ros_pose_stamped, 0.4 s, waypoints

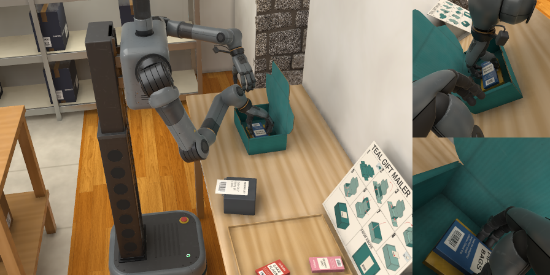R 495 24 832, 6 -10 -99, 100 7 5, 50, tips 14 13 123, 27 79 125, 6 80 125, -15 76 121. L 449 230 941, 0 2 -100, -36 93 2, 72, tips 17 -2 124, 28 -91 125, 6 -91 125, -17 -91 121. Base. Camera 91 -1681 2021, 8 81 -57, 99 -12 -3
right_pose: {position: {x: 0.4951, y: 0.0244, z: 0.8316}, orientation: {x: 0.682, y: 0.729, z: -0.018, w: 0.057}}
right_gripper: {position: 0.0501}
right_thumb: {thumb_x: 0.0139, thumb_y: 0.0132, thumb_z: 0.1235}
right_index: {index_x: 0.0265, index_y: 0.0794, index_z: 0.1246}
right_middle: {middle_x: 0.0056, middle_y: 0.0801, middle_z: 0.1246}
right_ring: {ring_x: -0.0152, ring_y: 0.0760, ring_z: 0.1207}
left_pose: {position: {x: 0.4494, y: 0.2302, z: 0.9415}, orientation: {x: -0.184, y: 0.983, z: 0.008, w: 0.000}}
left_gripper: {position: 0.0719}
left_thumb: {thumb_x: 0.0166, thumb_y: -0.0023, thumb_z: 0.1238}
left_index: {index_x: 0.0276, index_y: -0.0906, index_z: 0.1248}
left_middle: {middle_x: 0.0056, middle_y: -0.0909, middle_z: 0.1246}
left_ring: {ring_x: -0.0166, ring_y: -0.0911, ring_z: 0.1211}
base: {forward: 0.0000, left: 0.0000, turn_left: 0.000}

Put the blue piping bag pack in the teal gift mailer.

right_pose: {position: {x: 0.4949, y: 0.0242, z: 0.8266}, orientation: {x: 0.681, y: 0.730, z: -0.018, w: 0.055}}
right_gripper: {position: 0.0547}
right_thumb: {thumb_x: 0.0137, thumb_y: 0.0105, thumb_z: 0.1233}
right_index: {index_x: 0.0266, index_y: 0.0821, index_z: 0.1249}
right_middle: {middle_x: 0.0056, middle_y: 0.0827, middle_z: 0.1250}
right_ring: {ring_x: -0.0152, ring_y: 0.0787, ring_z: 0.1210}
left_pose: {position: {x: 0.4493, y: 0.2302, z: 0.9412}, orientation: {x: -0.184, y: 0.983, z: 0.008, w: 0.000}}
left_thumb: {thumb_x: 0.0167, thumb_y: -0.0022, thumb_z: 0.1238}
left_index: {index_x: 0.0279, index_y: -0.0908, index_z: 0.1248}
left_middle: {middle_x: 0.0056, middle_y: -0.0911, middle_z: 0.1246}
left_ring: {ring_x: -0.0169, ring_y: -0.0913, ring_z: 0.1211}
